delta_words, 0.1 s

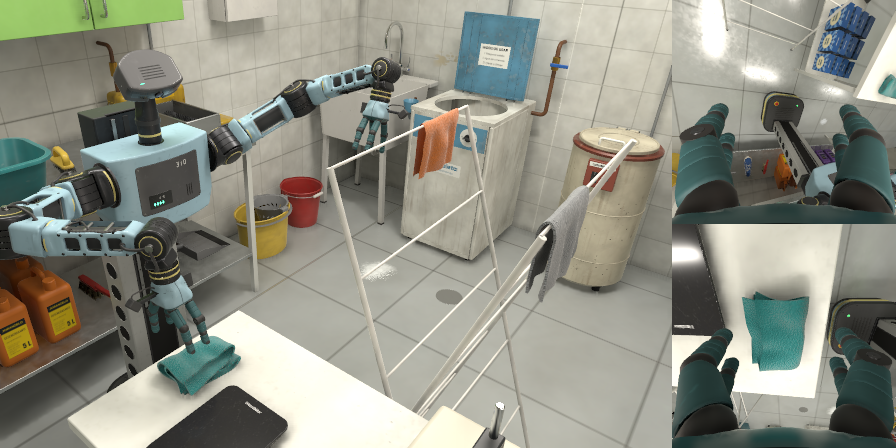R -314 739 875, 9 99 -5, -77 11 63, 107, tips 18 -62 131, 19 62 131, -19 62 131, -19 -62 131. L 108 546 1483, -19 94 -28, -40 -33 -85, 112, tips 19 66 131, 19 -66 131, -19 -66 131, -19 66 131. Camera 1701, 1 48 88, 100 -2 0

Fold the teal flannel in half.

R left 10 down 11 near 25 tipaway 3 tipright 4i500500500m500500500r500500500 L right 0
